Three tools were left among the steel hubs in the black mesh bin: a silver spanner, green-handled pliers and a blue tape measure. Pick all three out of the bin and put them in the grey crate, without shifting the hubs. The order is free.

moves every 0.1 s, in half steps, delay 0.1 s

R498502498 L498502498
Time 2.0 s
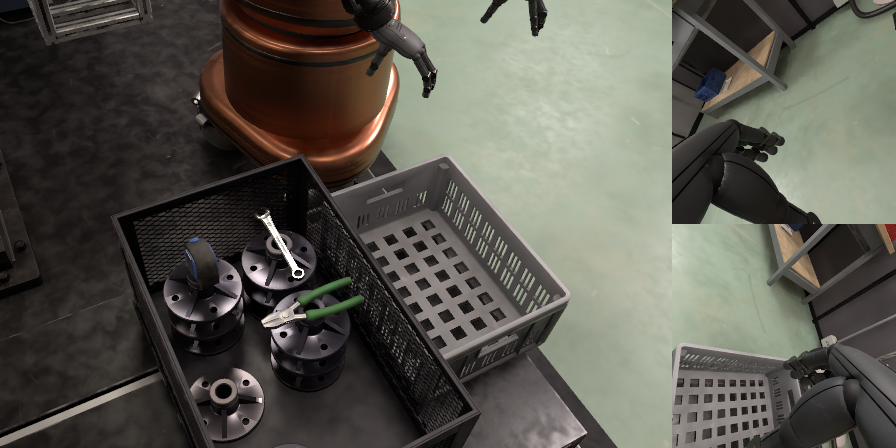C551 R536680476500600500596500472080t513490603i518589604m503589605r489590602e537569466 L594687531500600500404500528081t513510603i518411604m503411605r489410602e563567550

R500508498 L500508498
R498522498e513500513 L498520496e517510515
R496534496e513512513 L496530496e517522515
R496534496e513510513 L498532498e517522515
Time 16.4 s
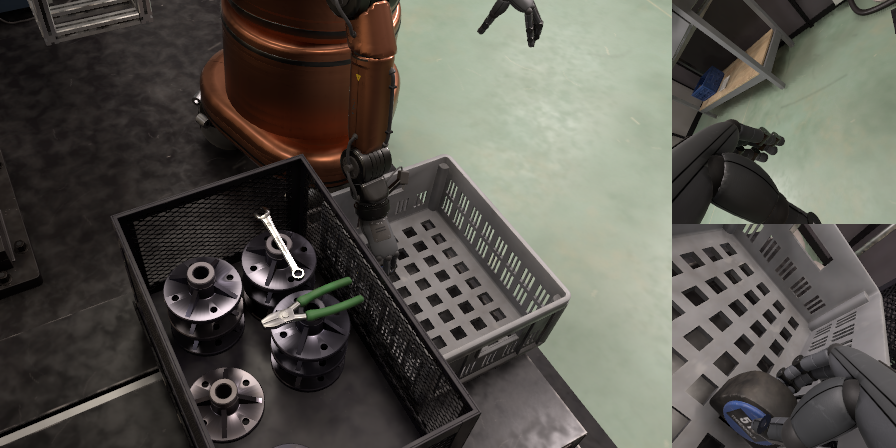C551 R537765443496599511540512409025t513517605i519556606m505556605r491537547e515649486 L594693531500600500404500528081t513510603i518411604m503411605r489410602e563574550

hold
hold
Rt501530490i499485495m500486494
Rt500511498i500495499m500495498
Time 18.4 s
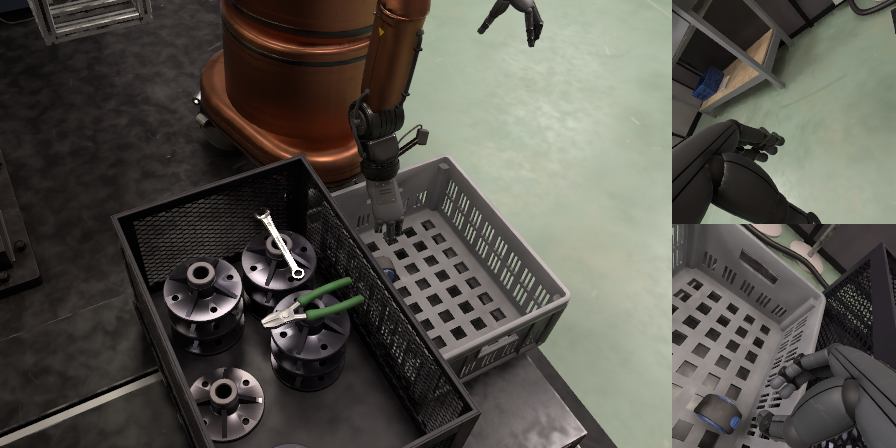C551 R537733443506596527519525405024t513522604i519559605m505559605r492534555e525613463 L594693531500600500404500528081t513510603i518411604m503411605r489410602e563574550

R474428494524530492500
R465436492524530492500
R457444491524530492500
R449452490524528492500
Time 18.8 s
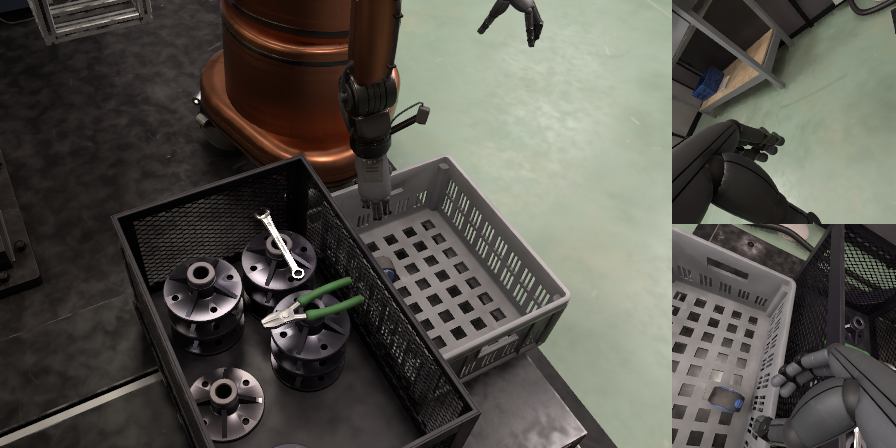C551 R530715442521589541497543410029t512519604i520560605m505561605r492534556e509592453 L594693531500600500404500528081t513510603i518411604m503411605r489410602e563574550

R443462490524528492500
R437472488524528492500
R431480489524530492500
R427488489522530492500
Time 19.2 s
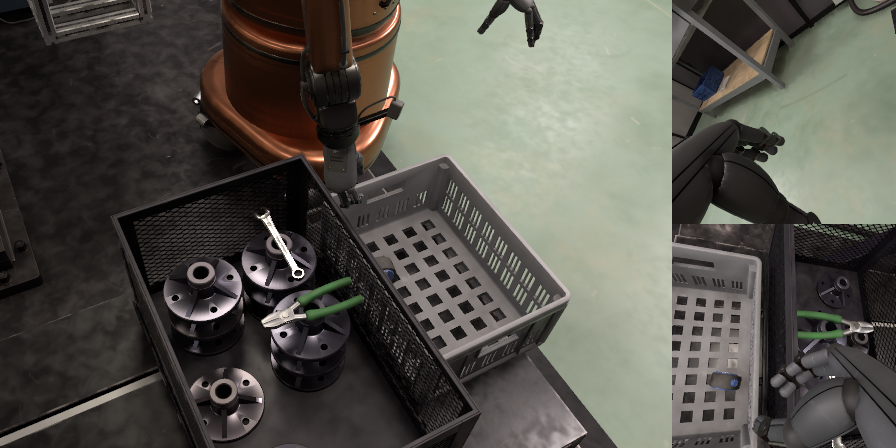C551 R519708441534581549483556419029t512518604i520560605m505561605r492534556e493586451 L594693531500600500404500528081t513510603i518411604m503411605r489410602e563574550

R427496489522528492500
R425502489524528492500
R423506489524530492500
R421510487522530492500
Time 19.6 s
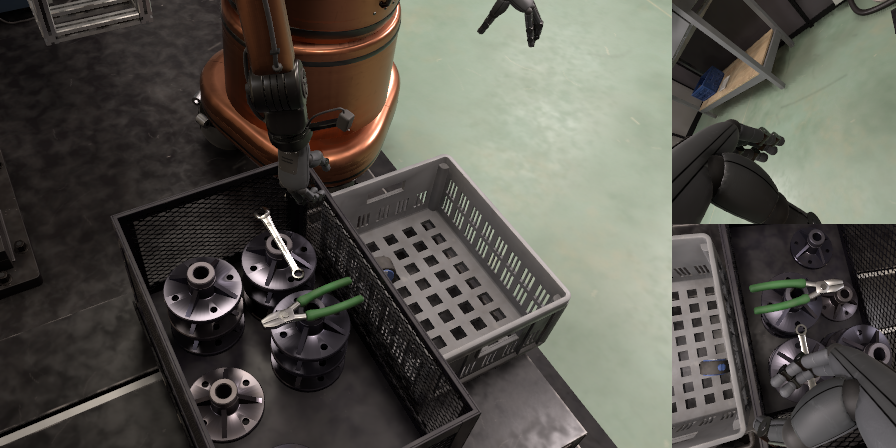C551 R504706440549570552470570435029t512518604i520560605m505561605r492534556e473587453 L594693531500600500404500528081t513510603i518411604m503411605r489410602e563574550

R419512488522528492500
R415516486522528492500e440510524
R409522486522530492500e440520528
R415542488522530492500e462536525
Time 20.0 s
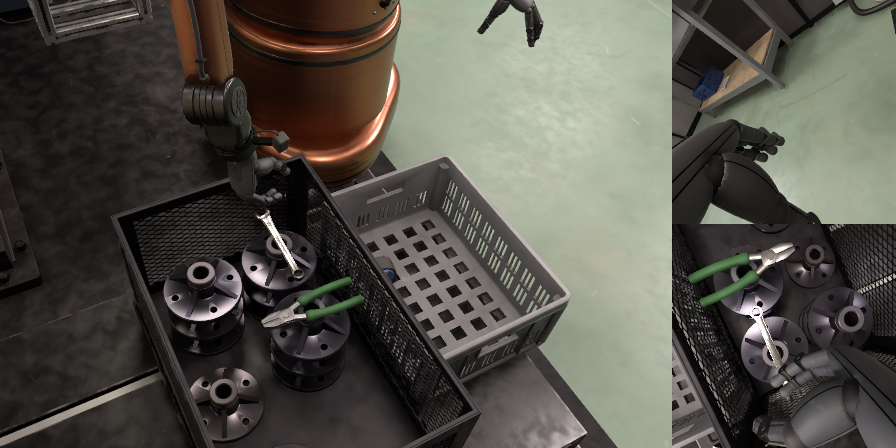C551 R486708438564558550461581455029t512518604i520560605m505561605r492534556e458594458 L594693531500600500404500528081t513510603i518411604m503411605r489410602e563574550

R427568487520528493500
R453588487516524495500
R483596491512516497500
R506584496506510498500
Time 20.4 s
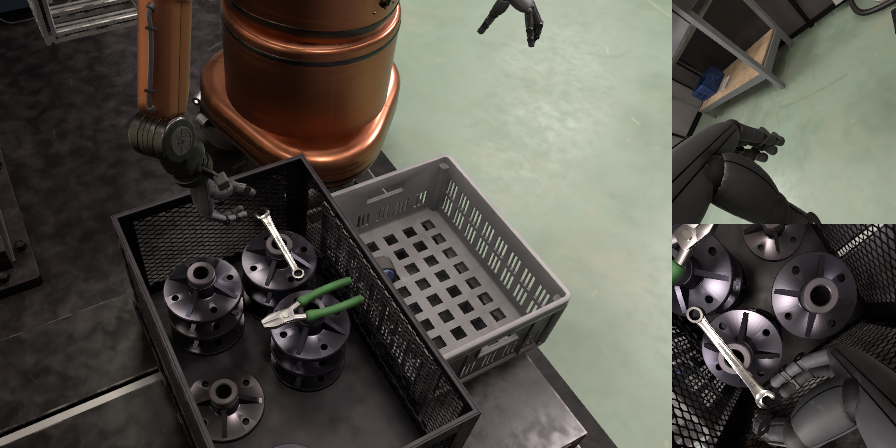C551 R474721437576548544459588475029t512519604i520560605m505561605r492534556e455615466 L594693531500600500404500528081t513510603i518411604m503411605r489410602e563574550

R512564497
R506540494
hold
R495516486
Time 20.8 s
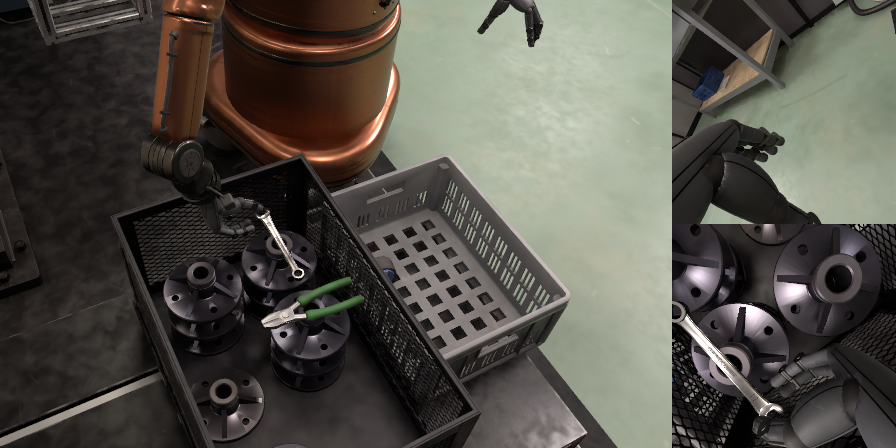C551 R477731438578547542459588478029t512518604i520560605m505561605r492534556e462631471 L594693531500600500404500528081t513510603i518411604m503411605r489410602e563574550

hold
hold
hold
hold
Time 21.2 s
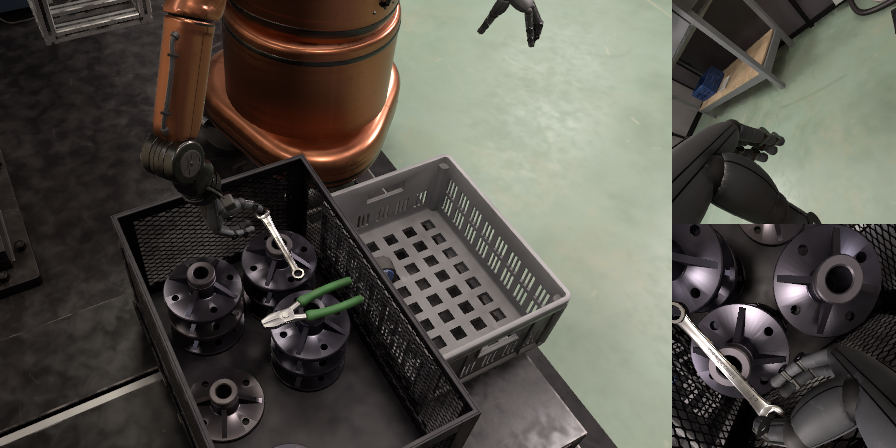C551 R477731438578547542459588477029t512518604i520560605m505561605r492534556e463632472 L594693531500600500404500528081t513510603i518411604m503411605r489410602e563574550

hold
R491512487
R491512487500500500500
hold
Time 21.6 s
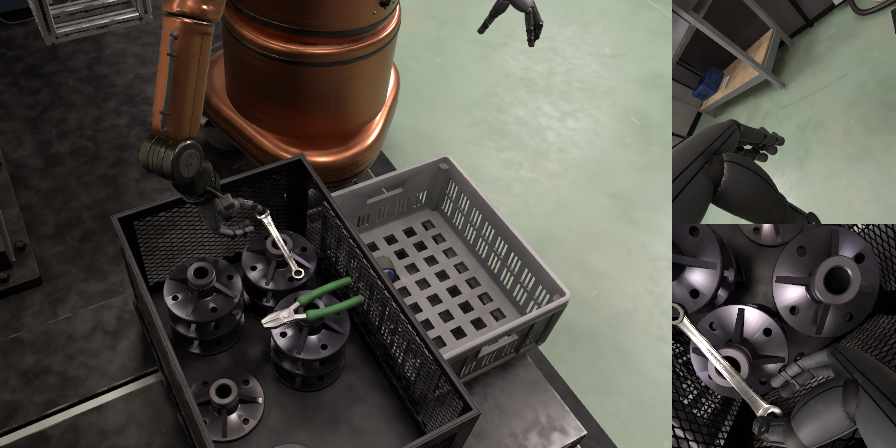C551 R476731438578547542458588477029t512518604i520560605m505561605r492534556e463632472 L594693531500600500404500528081t513510603i518411604m503411605r489410602e563574550

hold
R504524494
R514534499500502500500
R520540503
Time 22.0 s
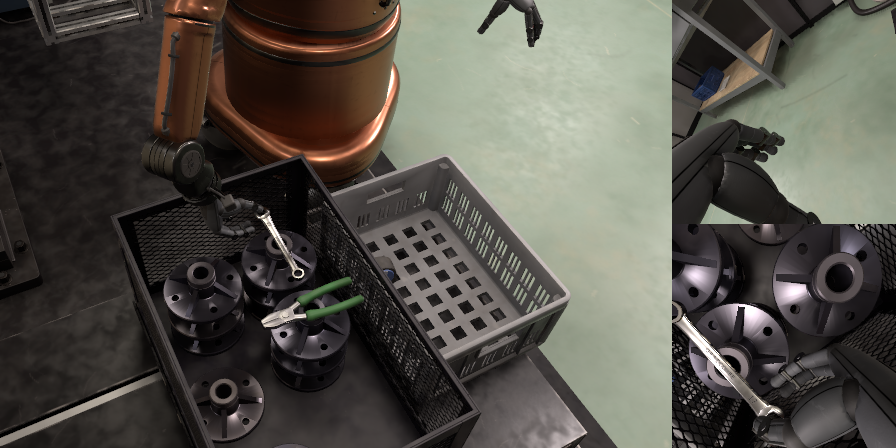C551 R478732439578548542458588477029t512518604i520560605m505561605r492534556e463632472 L594693531500600500404500528081t513510603i518411604m503411605r489410602e563574550

R520542505500502500500
R516538501
R510532497
R504524494
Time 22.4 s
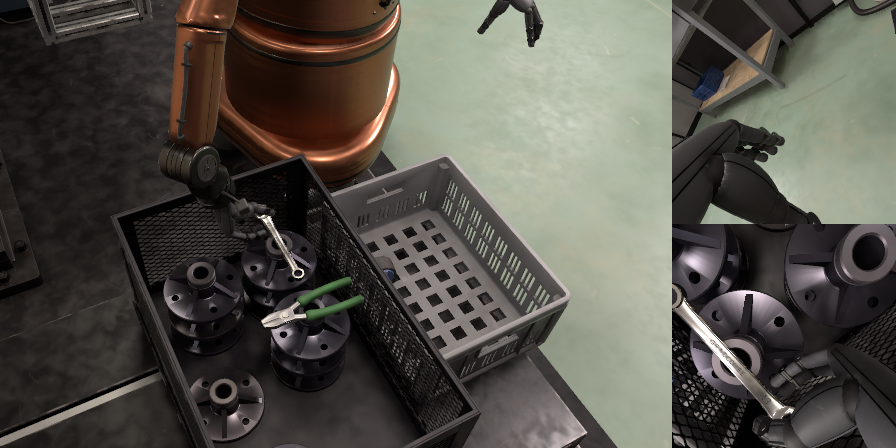C551 R482737442578548540458588478029t512518604i520560605m505561605r492534556e465635473 L594693531500600500404500528081t513510603i518411604m503411605r489410602e563574550

R499518490
hold
hold
Rt500505500i500495500m500495500
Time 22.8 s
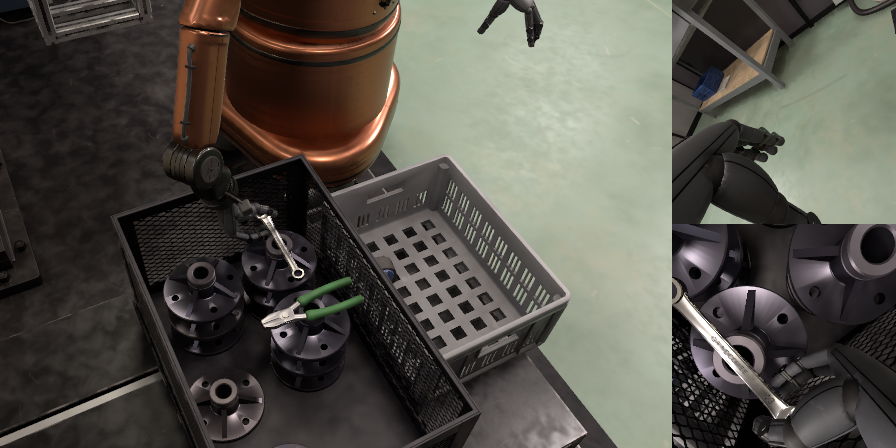C551 R483738442578548540458588478029t512518604i520560605m505561605r492534556e466637474 L594693531500600500404500528081t513510603i518411604m503411605r489410602e563574550

hold
Ri500495500m500495500
Rt500504500i500495500m500495500
Ri500495500m500495500
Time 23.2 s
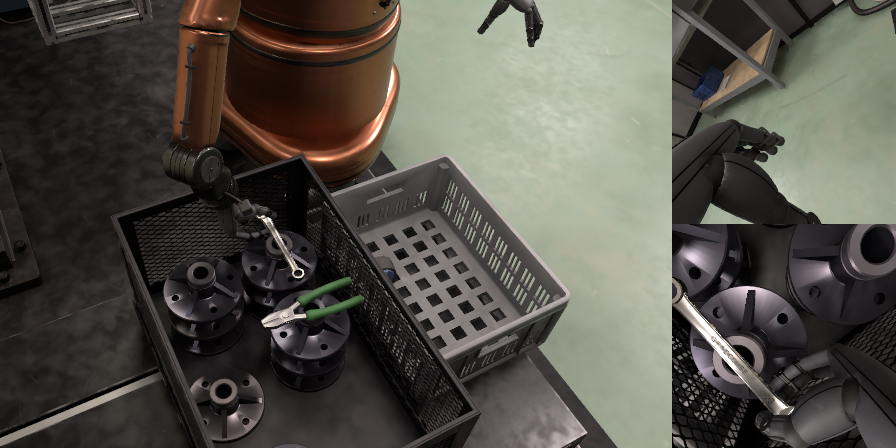C551 R483738442578548540458588478019t512523604i520555605m505555605r492534556e466637474 L594693531500600500404500528081t513510603i518411604m503411605r489410602e563574550

Rt500503500i500495500m500495500
Rt500503500i500495500m500495500
Rt500504500i500495500m500495500
Rt500504500i500494500m500495500
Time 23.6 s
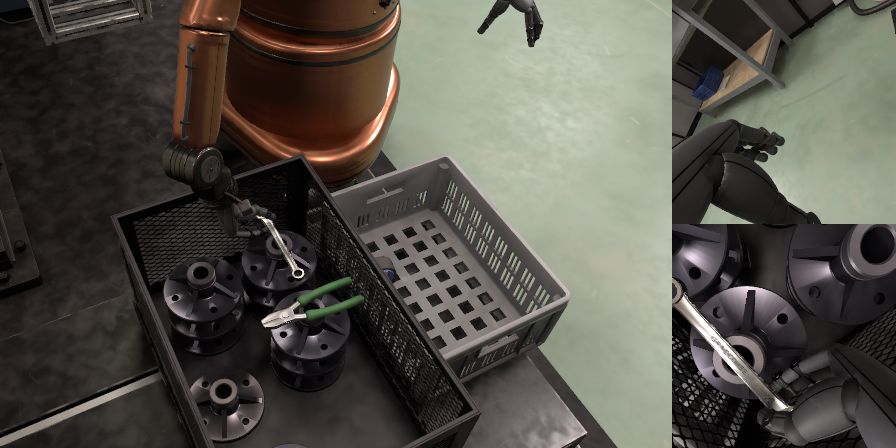C551 R483738442578548540458588478010t513527604i520549606m505549605r492534556e466637474 L594693531500600500404500528081t513510603i518411604m503411605r489410602e563574550

Rt500504500i500494500m500495500
Rt500504500i500495500m500495500
Rt500501500i500498499m500499500
Rt501509496i498495497m500496497r500500499
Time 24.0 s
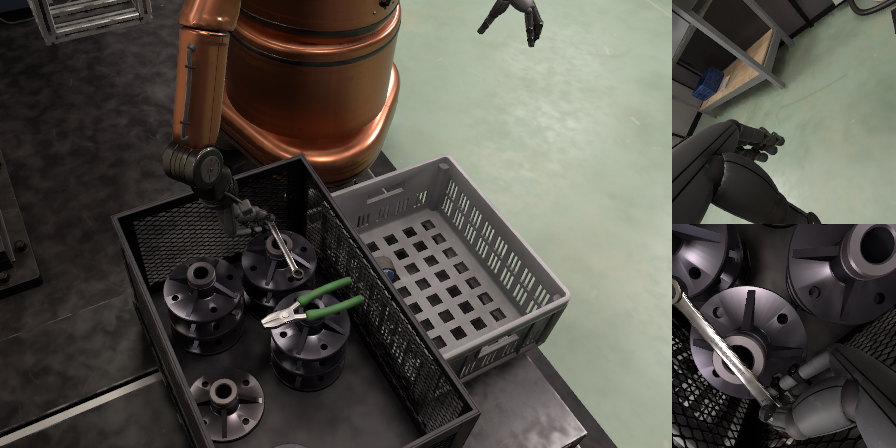C551 R483738442578548540458588478002t513529605i521544606m505544606r492534556e466637474 L594693531500600500404500528081t513510603i518411604m503411605r489410602e563574550

Rt502518492i497491495m499493495r500500497
Rt503524489i497490495m499491494
hold
Ri498489495m499490495r500500498
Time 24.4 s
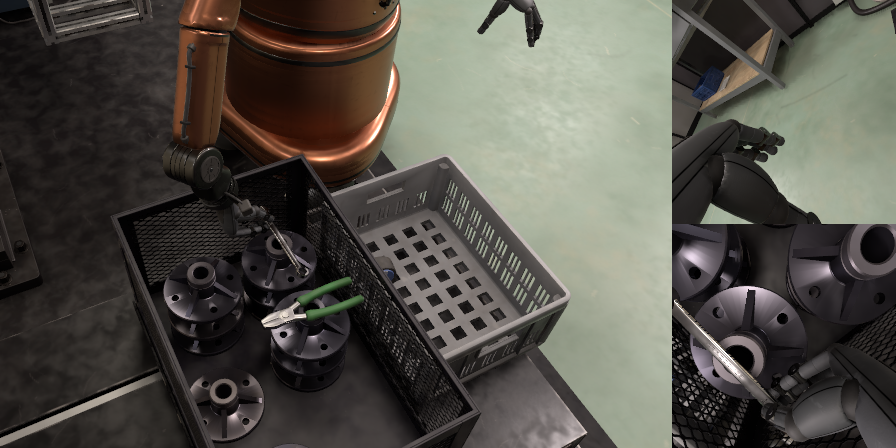C551 R483738442578548540458588478000t512532603i519543605m505544604r492534553e466637474 L594693531500600500404500528081t513510603i518411604m503411605r489410602e563574550

Rt503521491i498488495r500500498
Rr500500498
R497512488
R497500488i495489495r500500498
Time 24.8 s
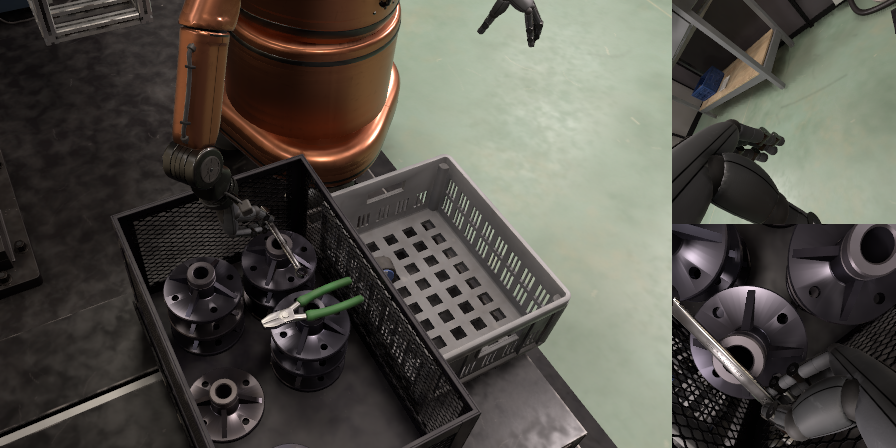C551 R483738442578548540458588478000t513531604i522542605m505543605r492534551e466637474 L594693531500600500404500528081t513510603i518411604m503411605r489410602e563574550

R497482490
R504456496500496500500
R514434501498490500500t503522490m499491495r500501498
R526416506492480503500
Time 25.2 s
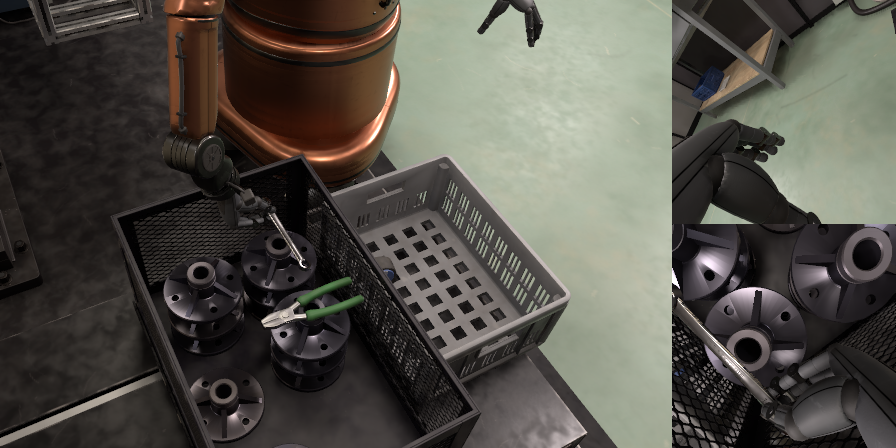C551 R484728443576549542458587475000t512532604i521543606m504543604r492534549e459620466 L594693531500600500404500528081t513510603i518411604m503411605r489410602e563574550

R539410513490472505500
R547416517488468507500e515354457
R553430518486466507500i496488494r500501499
R560448520486466507500
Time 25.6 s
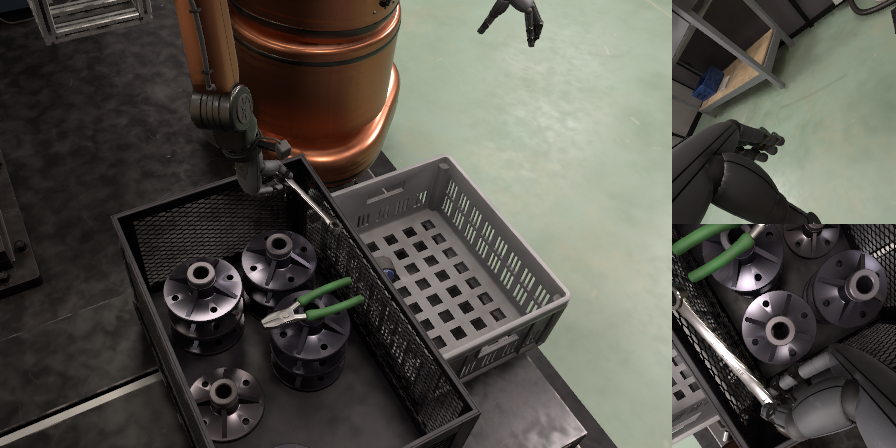C551 R492711446564557552460582460000t513532604i521543606m503543604r492535547e459599459 L594693531500600500404500528081t513510603i518411604m503411605r489410602e563574550

R564462522487466509500
R566474521487466509500
R566486521486466507500
R568496523486466507500
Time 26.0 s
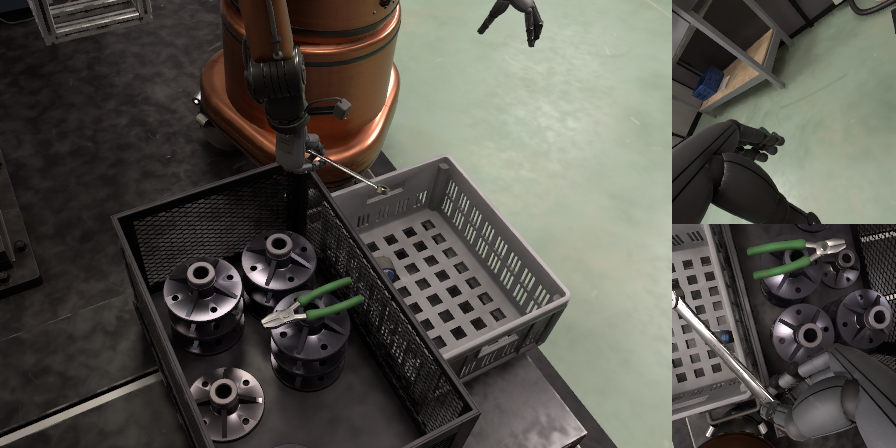C551 R508703452544568560469573440000t513531604i522543605m502543604r492536547e478582452 L594693531500600500404500528081t513510603i518411604m503411605r489410602e563574550

R568506523487466509500i494487494
R564516520485466509500
R560526520485466509500
R556536520487466509500
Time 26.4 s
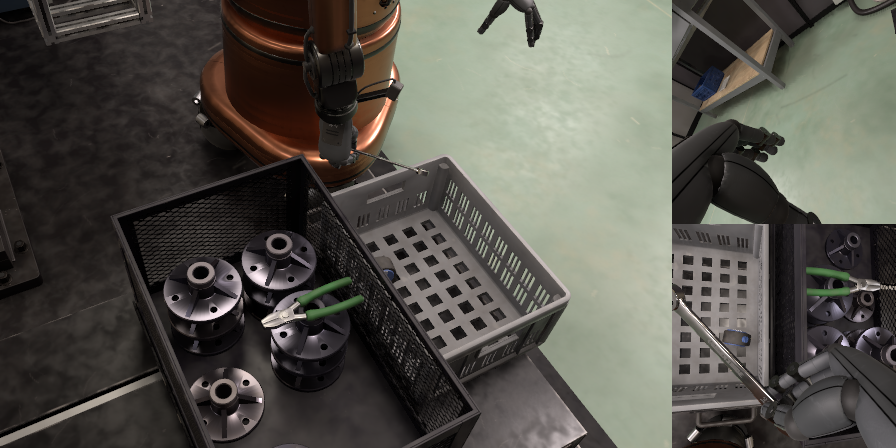C551 R519705456526576560480565427000t513531604i522543605m502543604r492536547e496581451 L594693531500600500404500528081t513510603i518411604m503411605r489410602e563574550

R551544518487466509500
R543552515484466507500
R535558514484466507500
R529564512485466509500t501522490i495486493m502490494
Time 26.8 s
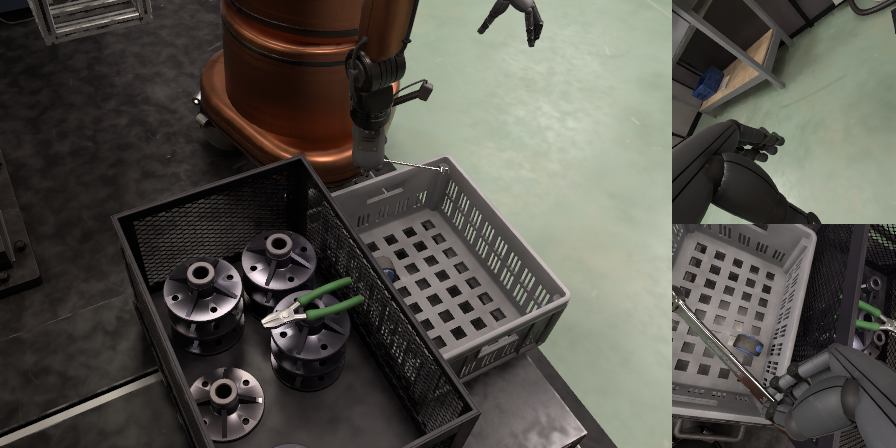C551 R529714460506583555496556417000t513531604i521543605m502543604r492536547e521587456 L594693531500600500404500528081t513510603i518411604m503411605r489410602e563574550

R527570510485466509500
R521574509485466509500
R517578507485466509500
R514582505484466507500
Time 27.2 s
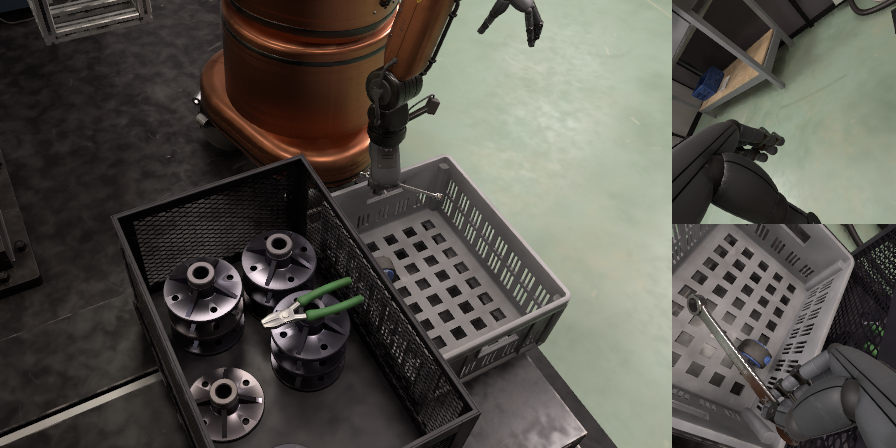C551 R534732462484589543517545412000t512532604i516544606m502541603r492536547e541606471 L594693531500600500404500528081t513510603i518411604m503411605r489410602e563574550

R512586505484466507500
R510594505485468509500
R509596507485470509500
R506576506490478505500t500522490i500485493m502493496
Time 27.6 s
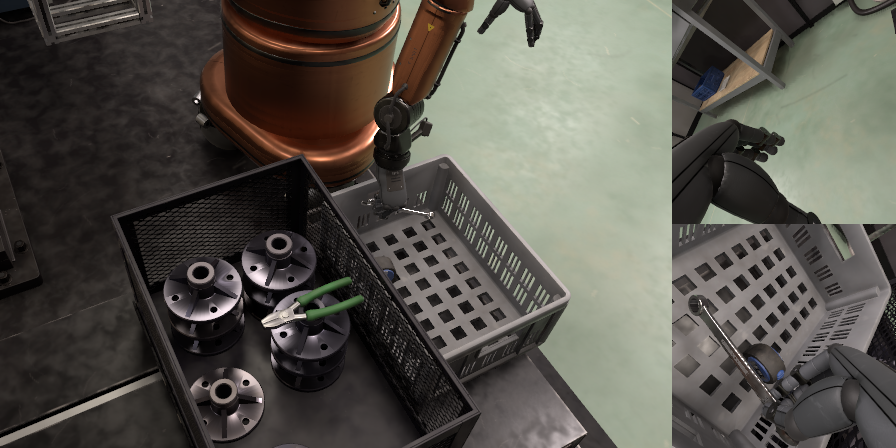C551 R536751463469591527536537414000t512532604i516544606m502541603r492536547e545628488 L594693531500600500404500528081t513510603i518411604m503411605r489410602e563574550

R504552504494488502500
R504540502496494500500
R504540502498494500500
R502540502498494500500e493522521
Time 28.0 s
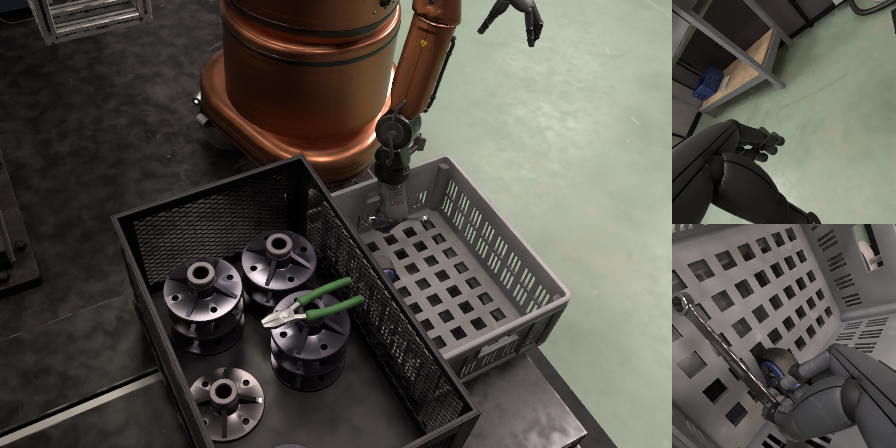C551 R537759463467592522541535416000t512531604i519544606m501542604r492536547e542636494 L594693531500600500404500528081t513510603i518411604m503411605r489410602e563574550

R502536502t500522490i497485493m503491495e490514505
R502530502e489506493
R504528502e483504485
R504528498e477504480
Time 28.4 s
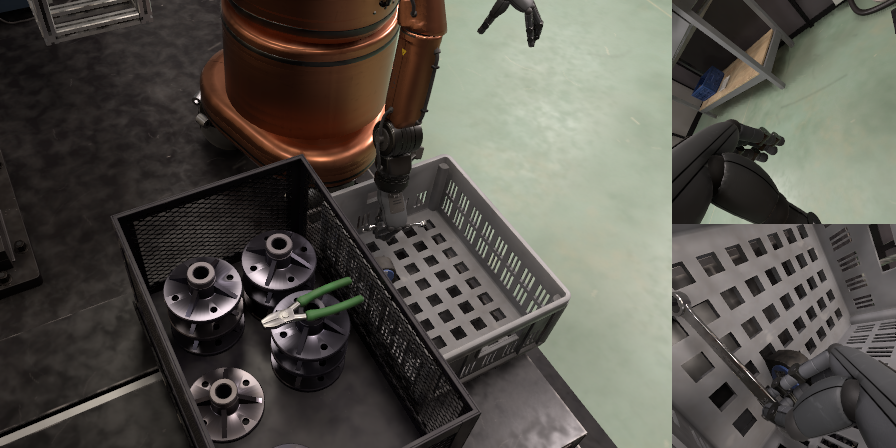C551 R538766464466592521543534416000t511531604i519543605m502542604r492536547e533644494 L594693531500600500404500528081t513510603i518411604m503411605r489410602e563574550

R500522494e485500483
hold
hold
hold
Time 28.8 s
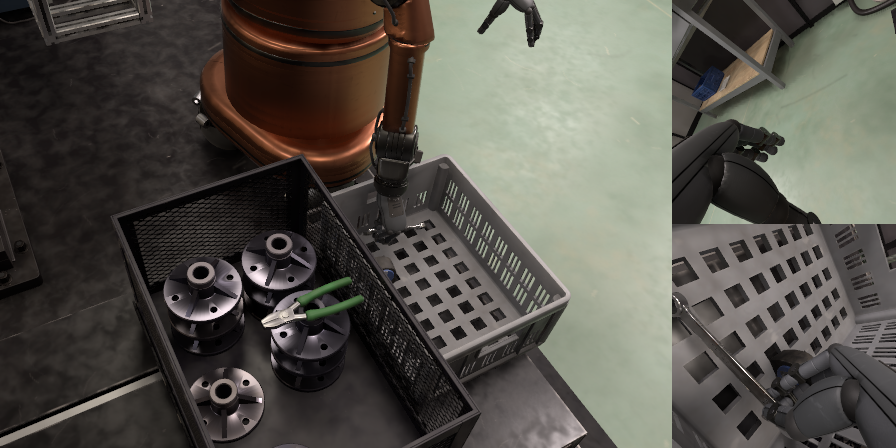C551 R538768464466592521543535416000t511531604i519543605m502542604r492536547e529645492 L594693531500600500404500528081t513510603i518411604m503411605r489410602e563574550

hold
hold
R504508498
hold
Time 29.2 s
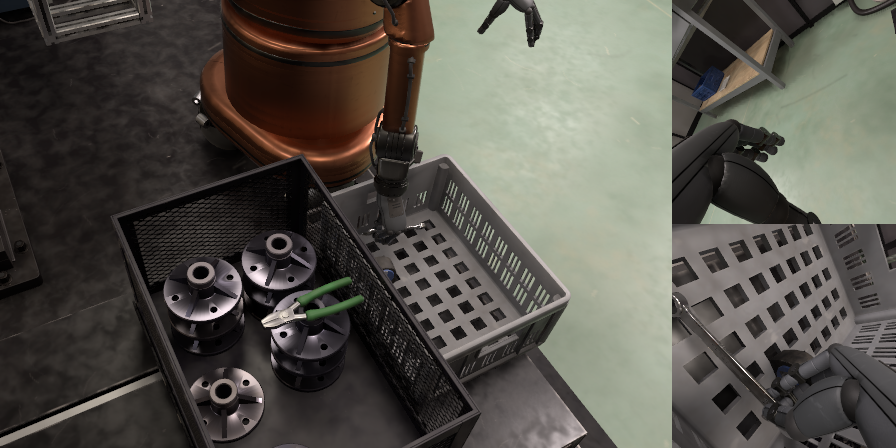C551 R538768464466592521543535416000t511531604i519543605m502542604r492536547e529645492 L594693531500600500404500528081t513510603i518411604m503411605r489410602e563574550

Rt499522490m502491495
hold
hold
R504506496t500514495i498491496m503493497
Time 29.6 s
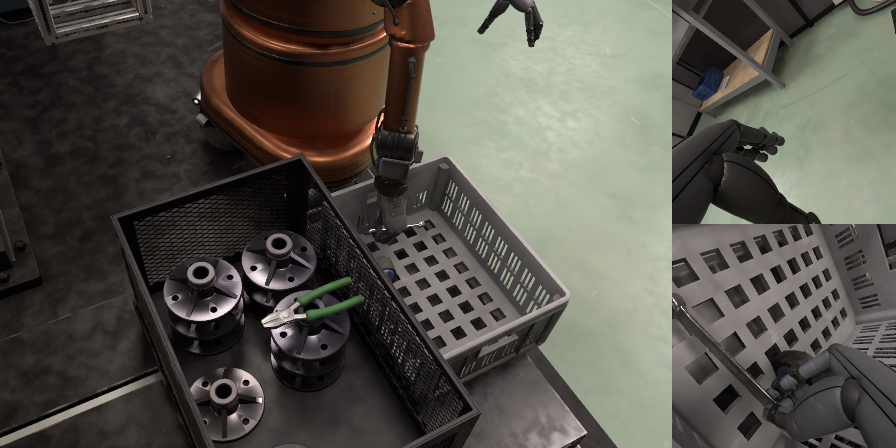C551 R538768464466592521543535416000t510531604i519543605m501542604r492536547e529645492 L594693531500600500404500528081t513510603i518411604m503411605r489410602e563574550

Rt500502499i500499499m501499499
R502506496t500498500i500502500m499501500
R502506496t500497500i500504500m497503500
Rt501493500i500510500m498509500r500499501
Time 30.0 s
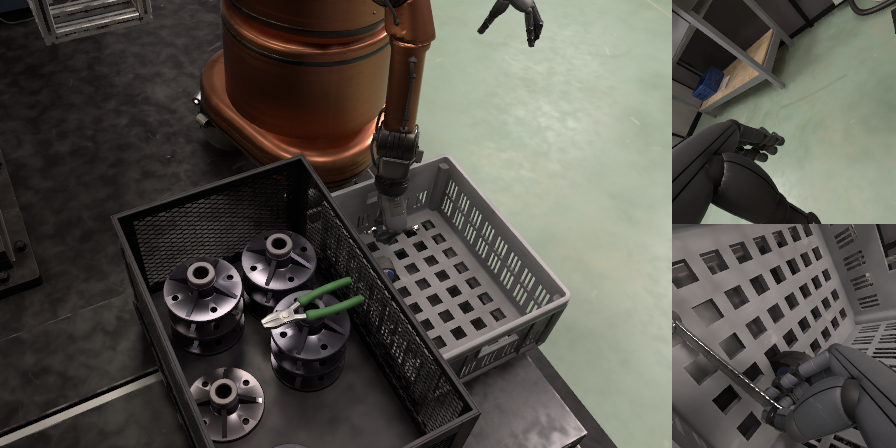C551 R538767464466592521543535416003t510529604i519545605m502544604r492536547e530645492 L594693531500600500404500528081t513510603i518411604m503411605r489410602e563574550

Rt502486500i500517499m500517500r500499504
Rt502491500i500514500m501514500r500500505
Ri501508500m503508501r500500506
Rr500499505
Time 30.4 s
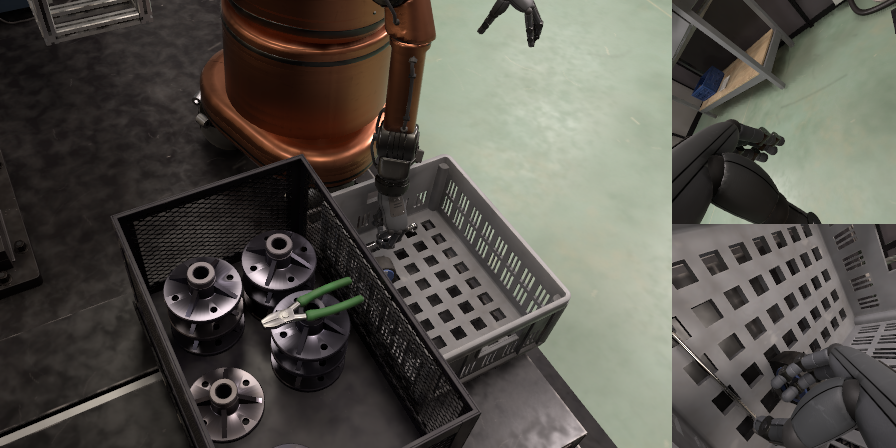C551 R538767464466592521543535416029t512518604i519560605m501559605r492535551e530645492 L594693531500600500404500528081t513510603i518411604m503411605r489410602e563574550

R500500496t500493500i501507500m503508500
R495476492t500481500i500519500m502519500r500499502
R495450488498500500500t500479500i500519500m501521500
R497426488498500496500t500485500i500514500m501515500
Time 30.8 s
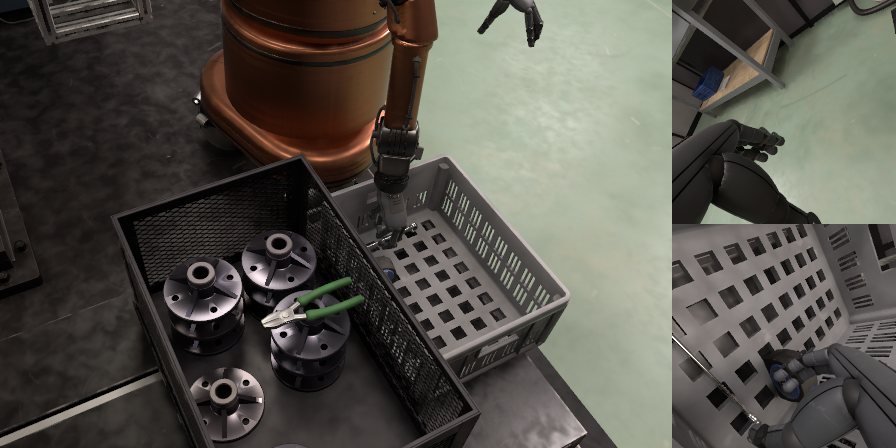C551 R538763463466592520543534416053t512507604i520573606m505572606r492534555e531641488 L594693531500600500404500528081t513510603i518411604m503411605r489410602e563574550

R497408488498500494500
R495398486497500492500
R489396485495500490500
R485396479495500488500
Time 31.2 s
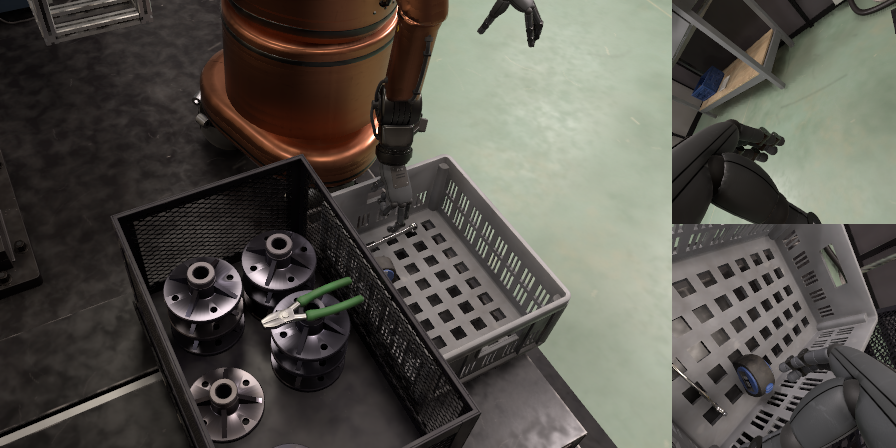C551 R537742460471594517544529415074t512496604i520583605m505583605r492534555e532620471 L594693531500600500404500528081t513510603i518411604m503411605r489410602e563574550

R480400469495500488500
R473406456493500488500e469392458
R464416442493500488500e455404463
R457432429493500488500e442420468
